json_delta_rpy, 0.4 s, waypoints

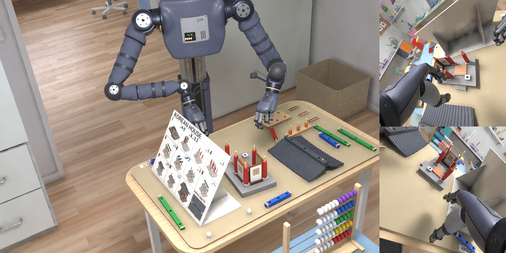R 333 -45 102, 0 0 -100, 96 29 0, 96, tips 15 -12 123, 21 106 124, 4 106 125, -13 107 122, -28 104 102. L 489 207 202, 0 0 -100, -74 67 0, 35, tips 15 -22 125, 24 -72 125, 6 -72 125, -10 -40 66, -22 -39 59. Base. Camera 2047 -252 1263, -83 8 -55, 15 98 -9

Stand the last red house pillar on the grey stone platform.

{"right": {"position": {"x": -0.1, "y": -0.2, "z": -0.1}, "thumb": {"thumb_x": 0.0, "thumb_y": 0.1, "thumb_z": 0.0}, "middle": {"middle_x": 0.0, "middle_y": -0.1, "middle_z": 0.0}, "ring": {"ring_x": 0.0, "ring_y": -0.1, "ring_z": 0.0}}, "left": {"position": {"x": -44.8, "y": 31.2, "z": -6.2}, "rotation": {"roll": -0.2, "pitch": 0.5, "yaw": 27.6}, "thumb": {"thumb_x": 0.2, "thumb_y": 0.1, "thumb_z": 0.0}, "index": {"index_x": 0.0, "index_y": -0.1, "index_z": 0.0}, "middle": {"middle_x": 0.0, "middle_y": -0.1, "middle_z": 0.0}, "little": {"little_x": 0.2, "little_y": 0.1, "little_z": 0.0}}, "base": {"forward": 0.0, "left": 0.2, "turn_left": 0.0}}
